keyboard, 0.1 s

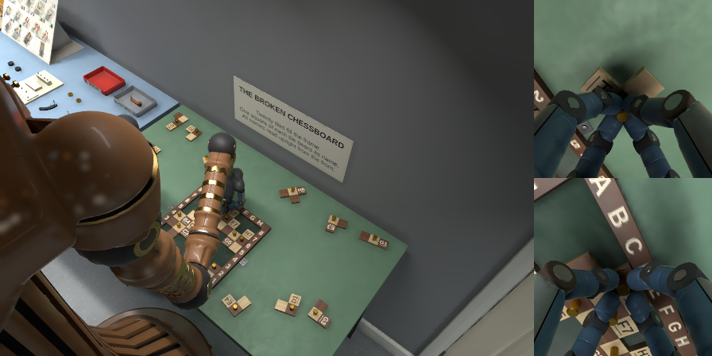R -102 1163 851, 0 100 0, 93 0 -37, 18, tips 0 -19 178, 19 0 178, 0 18 178, -18 0 178. L -380 1130 882, 1 100 1, -95 0 31, 7, tips 0 13 178, 14 0 179, 0 -14 179, -13 1 178. Base. Camera 1202, 2 77 64, 100 -3 0

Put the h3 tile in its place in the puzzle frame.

R> d2 r7 s3 e1 z7 L> d15 r1 s11 e1 x7
